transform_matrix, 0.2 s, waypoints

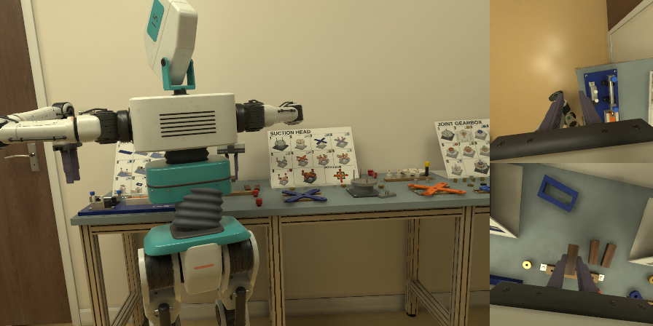R 435 -258 69, 1 0 -100, -26 -96 0, 24. L 311 403 168, 0 0 -100, 95 -31 0, 38. Base. Camera -1137 151 434, 94 -28 -18, -30 -95 -5
right matrix: 0.964 -0.264 0.008 0.435 -0.264 -0.964 0.002 -0.258 0.007 -0.004 -1.000 0.069; gripper: 0.024
left matrix: 0.314 0.949 0.002 0.311 0.949 -0.314 -0.002 0.403 -0.002 0.003 -1.000 0.168; gripper: 0.038
base: 0.000 0.000 0.000

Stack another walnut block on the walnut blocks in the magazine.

right matrix: 0.932 -0.364 0.000 0.427 -0.364 -0.932 0.004 -0.237 -0.002 -0.004 -1.000 0.109; gripper: 0.000
left matrix: 0.314 0.949 0.003 0.311 0.949 -0.314 -0.003 0.403 -0.002 0.003 -1.000 0.168
